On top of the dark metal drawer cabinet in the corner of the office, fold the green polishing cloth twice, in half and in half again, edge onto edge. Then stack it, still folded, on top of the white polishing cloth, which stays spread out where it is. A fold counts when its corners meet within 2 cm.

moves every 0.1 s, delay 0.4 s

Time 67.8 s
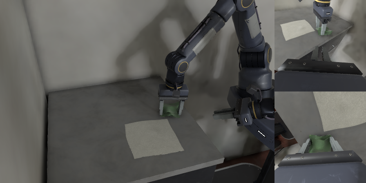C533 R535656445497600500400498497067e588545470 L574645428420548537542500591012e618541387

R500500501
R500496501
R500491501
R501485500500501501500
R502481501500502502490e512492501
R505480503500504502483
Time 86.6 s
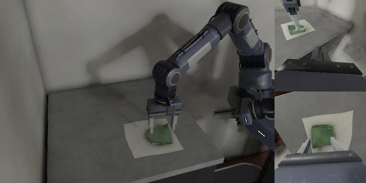C533 R523648412500600500402500481070e581559455 L574645428420548537542500591012e618541387

hold
hold
L496496495501506501516
L491493488501512501531
L485490477501515501500
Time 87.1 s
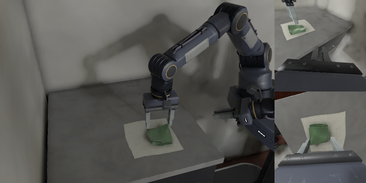C533 R520643411500600501402500481070e580560455 L574645428420548537542500591012e618541387

R501499500 L481488470501515501540
L478488466501514501537e528505454
L477489467501513501538e518508465
L472491467500514502500e505510477
L468494469500515502525e491513486
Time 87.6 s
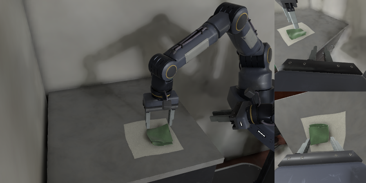C533 R520643411500600501402500481070e580560455 L569642422427546550556499583029e624541375

L464499472501515501500e477518490
L462504476501515500500
L461509481501515500500
L461513485501515501500
L466518490501514502500
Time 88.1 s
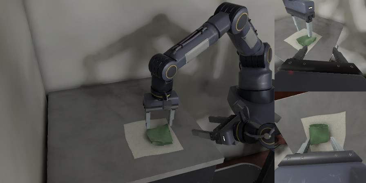C533 R520643411500600501402500481070e580560455 L554637403440543568575500566090e631545359

L474520496501513502500
L484518500500509501500
L492514503
L497508504
hold
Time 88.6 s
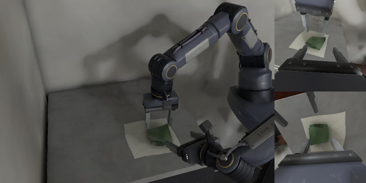C533 R520643411500600501402500481070e580560455 L534644395460541582590500544090e612560355

hold
hold
hold
R501501501500493500497
R502502501500485500500
R502504501499482500500
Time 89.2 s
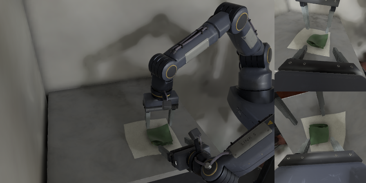C533 R520643411500600501402500481070e580560455 L531650395465541584592500539090e604568355

R502504501499482500500
R502504500500482500500
R503504500500482500500
R503505501500482500500
R502505501500482500500
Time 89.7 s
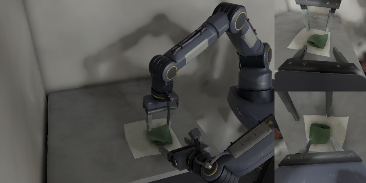C533 R520645411500600500408500462067e579560456 L531650395465541584592500539090e604568356

R502504500499482500500
R502504501499482501500
R502503501500482501500e499501500
R503504501500483500500
R502506500500490500500
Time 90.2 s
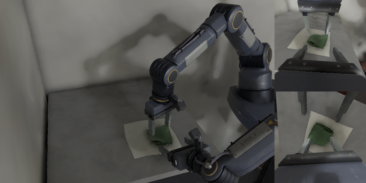C533 R521647411500600500425501433067e578560458 L531650395465541584592500539090e604568355

R501509502500496500507
R501509501
R501509501500500500511
R501508500
R501506501499501500514
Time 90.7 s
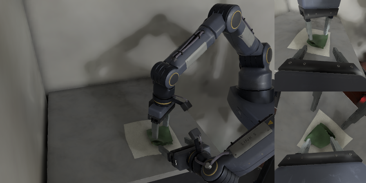C533 R521650411500600500445500416067e577561459 L531650395465541584592500539090e604568355

R501505501
R501504501500500500500
R501503501
hold
R501498502
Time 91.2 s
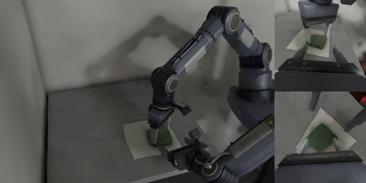C533 R521655411500600499445499417081e575562458 L531650395465541584592500539090e604568356

R501494502
R501487501
R501480501
R501475501
R501476501
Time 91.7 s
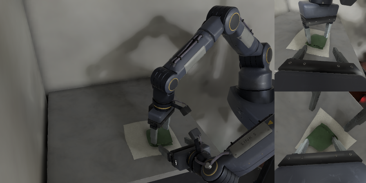C533 R521654411500600499445499417081e575562458 L531650395465541584592500539090e604568355

R501480501
R501485501
hold
hold
R501499501
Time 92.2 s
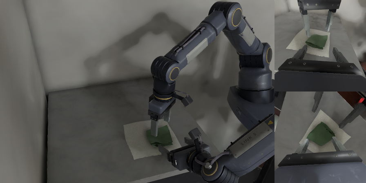C533 R521644411500600500445500416081e577559460 L531650395465541584592500539090e604568355

hold
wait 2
R500492502500504500500 L501490499497499498500
R501484504500508500500 L503480497494497497500
R502473509500510500500 L506466495492497496500
R504467515500510500500 L511458492492497496500
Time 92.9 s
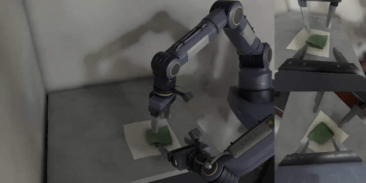C533 R522641411500600500445500416081e578558460 L531650395465541584592500539090e604568355

R505466523500510500500e513481514 L519455487492497496500
R508469531500511500500 L529458482492497496500
R509475536500510500500 L537467478492497496500
R509480540500510500500 L542474475492497496500
R510483542500510500500 L544478473492498496500
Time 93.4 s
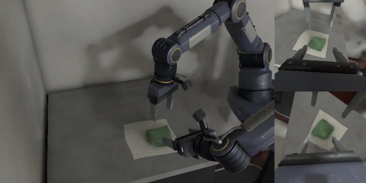C533 R522630415500600500433500426081e581554463 L534635392463552577590499543090e612556361

R510484541500510500500 L545480474492498495500
R509485537500510500500 L541482477492497495500
R507487532500510500500 L534485481492497496500
R506491524501510500500 L525488486492498496500
R504494516501510500500 L518492490493498495500
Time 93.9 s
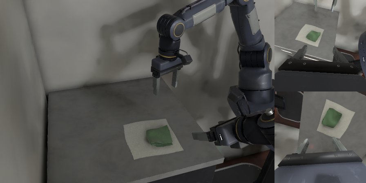C533 R527618435500600499420499439081e589542476 L554620379463565567588500548090e634540365

R502496508 L509496495495499497500
R501498503500502500500
L501499500500500500500
hold
hold
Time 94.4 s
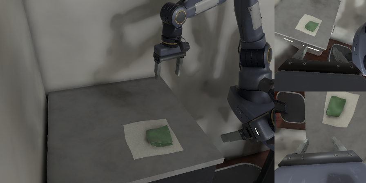C533 R529614447499600500411499454081e595537486 L568613371466576555585500553090e651534368

hold
R501499501
hold
hold
hold
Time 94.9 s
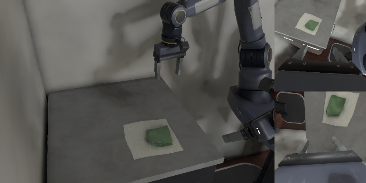C533 R529613448499600500411500455081e596537486 L569613370466576555585500553090e652534369

hold
hold
hold
hold
hold
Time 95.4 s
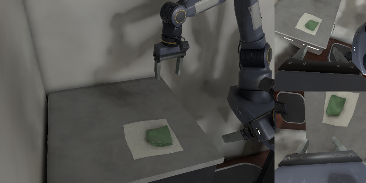C533 R529613448500600500411500455081e596537486 L569613371466576555585500553090e652534369

done
